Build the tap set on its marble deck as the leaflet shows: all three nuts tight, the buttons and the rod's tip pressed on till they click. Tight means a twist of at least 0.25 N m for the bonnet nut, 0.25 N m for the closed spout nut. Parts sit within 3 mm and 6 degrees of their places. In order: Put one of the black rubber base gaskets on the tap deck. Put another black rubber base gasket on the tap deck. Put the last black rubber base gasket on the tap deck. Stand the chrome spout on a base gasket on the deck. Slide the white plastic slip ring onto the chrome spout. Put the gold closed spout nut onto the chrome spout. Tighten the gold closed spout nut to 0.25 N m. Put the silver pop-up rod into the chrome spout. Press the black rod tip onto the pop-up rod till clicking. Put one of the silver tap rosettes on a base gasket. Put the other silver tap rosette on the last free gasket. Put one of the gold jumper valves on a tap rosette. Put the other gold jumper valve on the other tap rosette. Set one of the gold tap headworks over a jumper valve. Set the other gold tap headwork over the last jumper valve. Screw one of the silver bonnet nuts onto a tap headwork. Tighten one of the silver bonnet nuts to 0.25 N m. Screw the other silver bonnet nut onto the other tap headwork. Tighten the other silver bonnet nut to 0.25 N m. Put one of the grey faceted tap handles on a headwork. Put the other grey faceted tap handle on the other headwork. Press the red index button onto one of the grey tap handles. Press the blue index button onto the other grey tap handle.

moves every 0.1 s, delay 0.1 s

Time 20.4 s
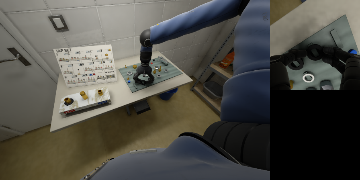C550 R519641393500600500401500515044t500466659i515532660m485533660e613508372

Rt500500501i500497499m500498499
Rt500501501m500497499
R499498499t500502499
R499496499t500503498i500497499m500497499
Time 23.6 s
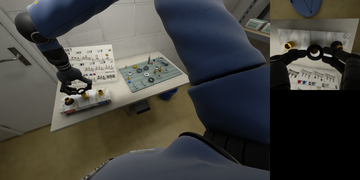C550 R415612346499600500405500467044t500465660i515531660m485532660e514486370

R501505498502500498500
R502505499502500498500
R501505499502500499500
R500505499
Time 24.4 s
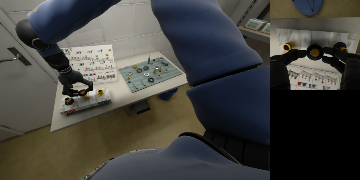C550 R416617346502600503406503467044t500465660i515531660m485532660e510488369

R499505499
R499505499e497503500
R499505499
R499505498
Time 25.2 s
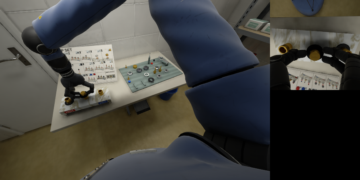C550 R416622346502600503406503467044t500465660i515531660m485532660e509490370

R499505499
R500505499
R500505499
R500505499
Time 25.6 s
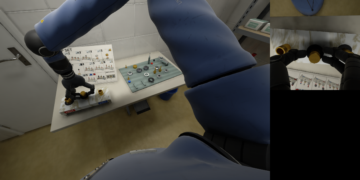C550 R416624346502600503406503467044t500465659i515531661m485532660e508492371

R499505499
R499505498
R499505498
R500505499
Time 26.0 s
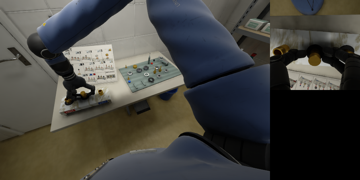C550 R416627346502600503406503467044t500465659i515531661m485532660e508494371

R500504499
R499504499
R499504498
hold
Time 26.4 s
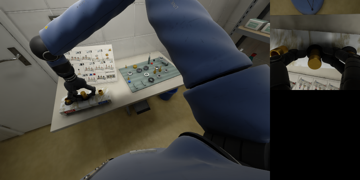C550 R416629346502600503406503467044t500465659i515531661m485532660e507495372

hold
hold
Ri500497499
Rt500502499i500499499m500498499
Rt500500501i500501500m500501500
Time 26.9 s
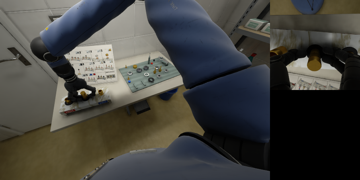C550 R416630346502600503406503467044t500465659i515531661m485532660e507496372

Rt500498503i500502500m500502500
Rt500497504i500504500m500504501
Rt500497504i500506504m500505504
Rt500500499i500505503
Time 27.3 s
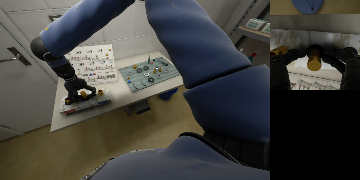C550 R416630346502600503406503467048t500463662i515533661m485534660e507496372

hold
Ri500503502
R499494499e500495498
R499484499i500503502e503489496
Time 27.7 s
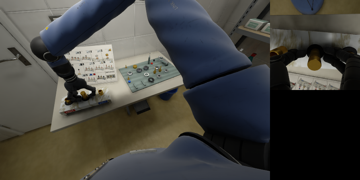C550 R416629346502600503406503467050t500463661i515536663m485537663e507496372

R499469499t500499501e507481493
R500456499t500499502i500500499e511475491
R510458504i500499499e520475495
R524472510t500499500m500499499e530484502
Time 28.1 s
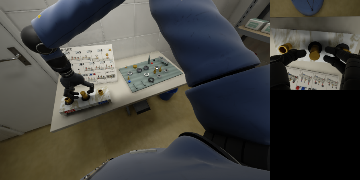C550 R416618346502600503406503467053t500462662i515538665m485538664e510488369

R540489518500501499500t500500499i500499499e542494510
R551501524499502499500e551500514
R557507527499502500500e557504515
R559510527500503500500e559506514
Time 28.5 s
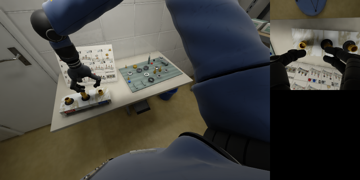C550 R431612353502600503405503468052t500462662i515537663m485537663e527483372

R560511526500504500500e560509511
R558511526500504499500e559510509
R559511527500504499500e559510506
R560511528500504499500e561511504
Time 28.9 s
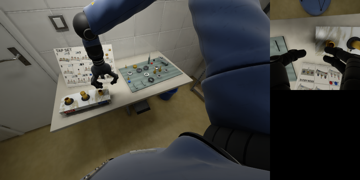C550 R456616364501600502404501473052t500462662i515537663m485536663e552486377

R560511527499505500500e563512500
R561511527499505500500e563513497
R559510527500505500500e560512494
R560511527500504499500e558513492
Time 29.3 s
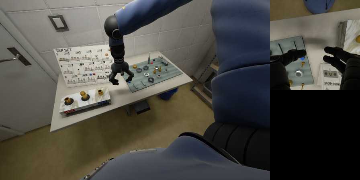C550 R481622376500600501402500479052t500462662i515537663m485536663e578490377

R560512527500504499500e557516490
R559511527501504500500e556516487
R559511526501504500500e554516485
R560511526500503499500e551517484
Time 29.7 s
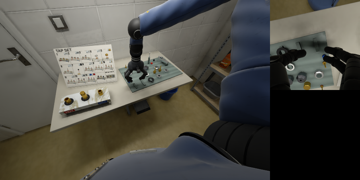C550 R506627387500600500401500485052t500462662i515537663m485536663e603496372

R555510525500502499500e546521485
R549508523e545530487
R539506517501501499500
R528505512
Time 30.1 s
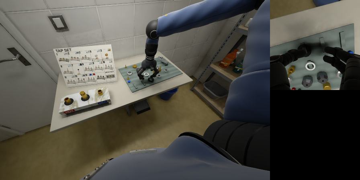C550 R529631398499600500401499488052t500462662i515537663m485536663e623505366

R514501506
hold
hold
hold
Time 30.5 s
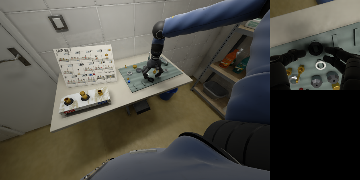C550 R537633401499600500401499488052t500462662i515537663m485536663e629508363

R499506499500501499500
R498513499
R498515498500501500500
R498512498
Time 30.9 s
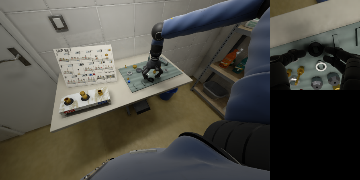C550 R536636402501600500401501489052t500462662i515537663m485536663e628510365

R499508498
R499504499t500502498i500496497m500496497
R499501499t500504497i500495497m500495497
hold
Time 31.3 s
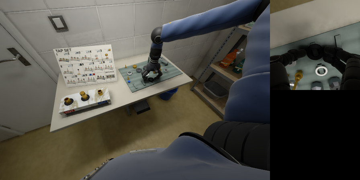C550 R536641401500600500401500490051t500463661i515536663m485536663e628512365

Rt500503499i500496499m500497499
Ri500495500m500494500
Rt500497502i500499500
Rt500499500i500499499m500499499
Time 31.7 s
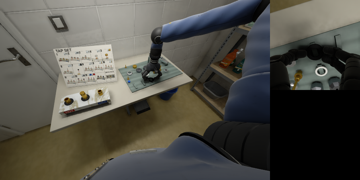C550 R536641401500600500401500490044t500465659i515532661m485531661e628512366

Rt500503499i500499498m500499498
Rt500506498i500497498m500498498
hold
Ri500496499
Rt500505498
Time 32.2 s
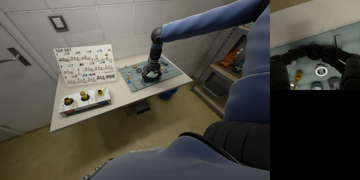C550 R536641401500600500401500490044t500464660i515532660m485531660e628512366

hold
R499498499
R499496499
R500492499
R498489498
R488485493e492492502
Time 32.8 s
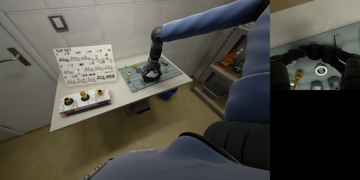C550 R536640401500600500401500490044t500464660i515532660m485531660e628512365

R474482487e484487506
R459482480500502500500e471486512
R448484474500503500500e462488517
R441486471500504500500e455488519
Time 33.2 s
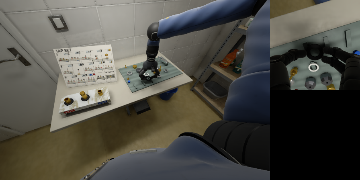C550 R526633397500600500400500491044t500464660i515532660m485531660e621507368

R439486470500505500500e451490519
R438486469500507500500e448491518
R438485468499508501500e447492516
R437486468499508501500e445492514
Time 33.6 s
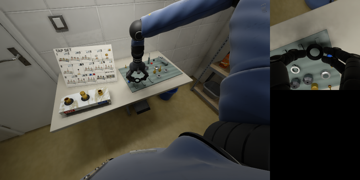C550 R502628385501600501400501498044t500464660i515532660m485531660e600501375

R438486469499508501500e444492511
R438486468499507501500e443492508
R439486469500507501500
R438487469500506500500
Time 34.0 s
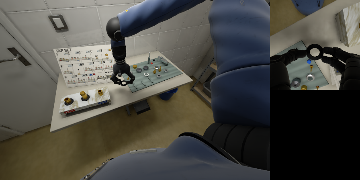C550 R477622372501600500400501510044t500464660i515532660m485531660e575496380

R439488469499506500500e441497502
R444492471499504501500e446497499
R451495475500503501500
R463498481
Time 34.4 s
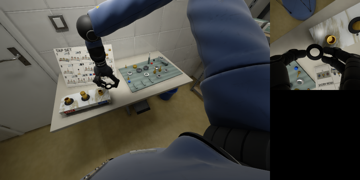C550 R452618360501600500402501518044t500464660i515532660m485531660e550493380

R474500487
R487500492
hold
hold
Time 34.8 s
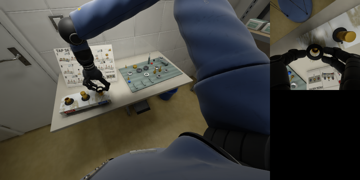C550 R441618355501600500402501519044t500464660i515532660m485531660e538494380

hold
R499500499
R498502499
R499504499500500499500
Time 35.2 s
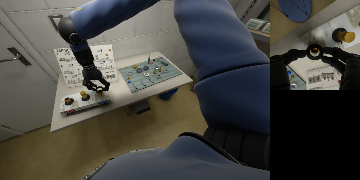C550 R441618355501600500402501519044t500464660i515532660m485531660e538495380

R499505498t500506497
R499505498500500499500
R499505498
R500505499
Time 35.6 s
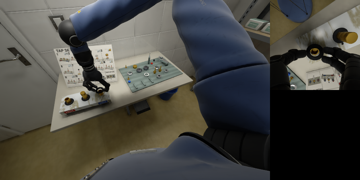C550 R441621355502600500402502519044t500465659i515532660m485531660e536496380

R500505498
R499505498e497502500
R499505499
R499504499
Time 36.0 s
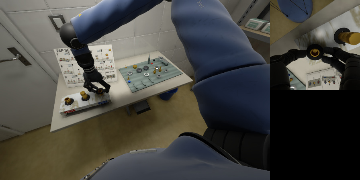C550 R441623354502600500402502519044t500465659i515532660m485531660e535497380

R500505499
R500505499
R499505499
R499504499
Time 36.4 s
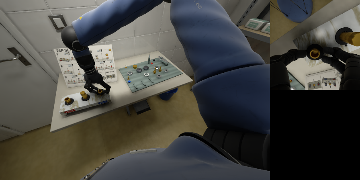C550 R441625355502600500402502519044t500465659i515532660m485531660e535498381

R499505498
R499505499
R500505499
R500505499
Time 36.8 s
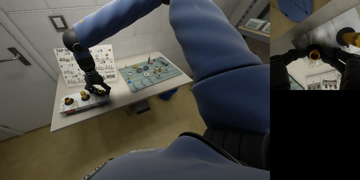C550 R441628355502600500402502519044t500465659i515532660m485531660e534500382

R499505499
hold
hold
Rt500505498i500496499m500497500
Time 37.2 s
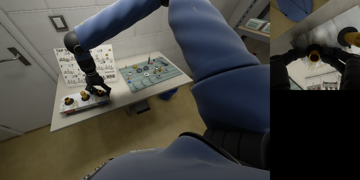C550 R441630355502600500402502519044t500464659i515532660m485531660e534502382

Rt500502499i500498500m500499500
Rt500500501i500501500m500501500
Rt500498503i500502500m500502500
Rt500497504i500504501m500504499
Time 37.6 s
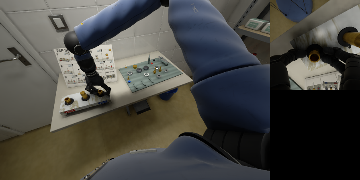C550 R441630355502600500402502519045t500464659i515532660m485531660e534502382

Rt500498503i500505503m500505502
Rt500500499m500505503
hold
Ri500501501m500501502
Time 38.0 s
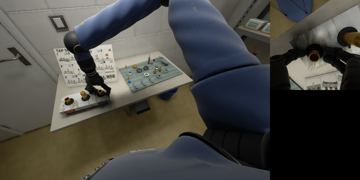C550 R441630355502600500402502519051t500463662i515536662m485536662e534502382

R500493499
R500484499500500499500i500501502
R499476499t500500501i500500501
R499474499t500499501e504483494
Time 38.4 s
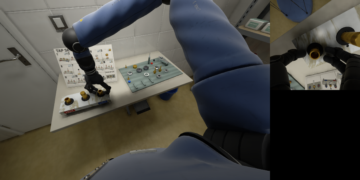C550 R441626355502600500402502519052t500463661i515538664m485537664e534500381

R507477506t500499502e514484495
R519483517t500500499i500498498m500498498
R532488530500499500500t500501499i500499500m500499500
R541492540500498500500i500499499m500499499e549497502
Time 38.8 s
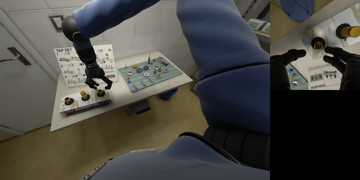C550 R446617360502600500402502519051t500462662i515536663m485536663e541493380

R545495544500496500500t500501500e552498501
R546495545501495500500t500503500i500498499m500498499e551499499
R547494545501495500500t500505499i500496499m500496499e550500497
R548495545501494499500t500499500i500500499m500500499e548501495
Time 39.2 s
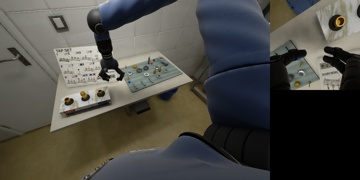C550 R465616378501600500401501513048t500465661i515535663m485535662e562492380

R548495545500493499500t500499500e545501494
R547495545500492500500t500497500i500501499m500502499e542502493
R548494545501491500500t500499499i500500499e540501492
R548495545501491499500i500500499m500500499e536503492
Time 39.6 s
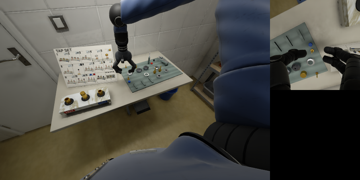C550 R485614397501600499400501502048t500464660i515535662m485535661e582492377

R547494545501491499500e532502492
R547495545501490500500e529503492
R548495545501490500500e527502492
R548495546501490500500e523503493
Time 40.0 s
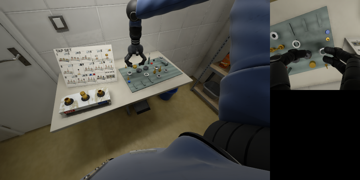C550 R505612417500600499401500488049t500464660i515535661m485535661e596493373

R546494545501490500500e517503494
R548494546501490499500e514503495
R548494545501491499500e510503497
R547494545501492499500e507503499
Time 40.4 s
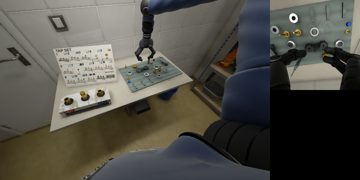C550 R525610436500600499404499474049t500464660i515535661m485535661e605493370

R547495545501492500500e503504501
R547495545501493500500e499505503
R548496546501494499500e495506505
R546499544501494499500e490508508
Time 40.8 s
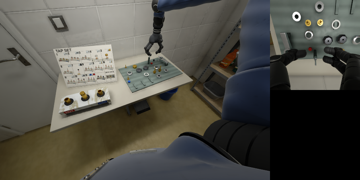C550 R545609455499600499407498463049t500464660i515535661m485535661e607494369

R542512541501495499500
R537530536501497499500
R532539531e494540518
R527538526502499499500e499548518
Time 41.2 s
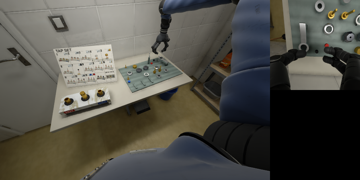C550 R563617472499600498410498457049t500464660i515535661m485535661e604500373

R522531519e500542514
R515521512e497528510
R507510506
R501502501
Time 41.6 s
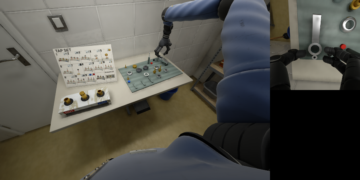C550 R571629480499600499410499457049t500464660i515535661m485535661e603514378

R499500499
hold
R499499499500500500500
R499504498
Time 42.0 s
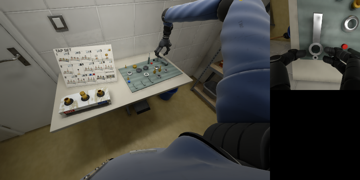C550 R572629480500600500410499457049t500464660i515535661m485535661e604515378

R498512496
R498516496
R499515497
R499511498e500517504
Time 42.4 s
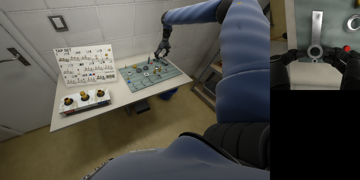C550 R571635480500600499410499457049t500464660i515535661m485535661e604518379

R499507498e501519504
hold
R500500498
Rt500501499i500498499m500498499
